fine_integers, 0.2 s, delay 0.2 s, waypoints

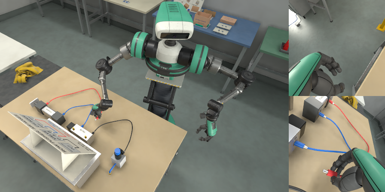R 439 -367 68, 9 3 -100, -39 -92 -7, 8, tips 14 35 124, 25 57 126, 7 58 124, -10 43 56, -22 42 51. L 430 331 205, -3 -43 -90, -63 -70 35, 25, tips 15 -27 125, 24 -67 126, 6 -67 126, -10 -40 66, -21 -40 59. Base. Camera 1096 158 1184, -64 -18 -74, -32 95 4
43884,-36680,6778,-30226,6268,-1229,773,1385,3494,12394,2478,5719,12556,671,5815,12445,-1014,4294,5568,-2213,4195,5112,43049,33105,20528,25517,-9092,1670,2489,1491,-2722,12458,2394,-6703,12570,614,-6720,12562,-967,-4014,6618,-2090,-3958,5938,0,0,0

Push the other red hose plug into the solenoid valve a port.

43852,-36878,6705,-30191,6270,-1221,0,1771,5673,11505,2103,4533,12073,595,4912,11989,-1024,4320,5544,-2159,4155,5112,42996,32924,20648,25547,-9100,1663,2454,1447,-2804,12485,2392,-6705,12568,612,-6722,12559,-972,-4016,6631,-2153,-3960,5871,-4,-35,0
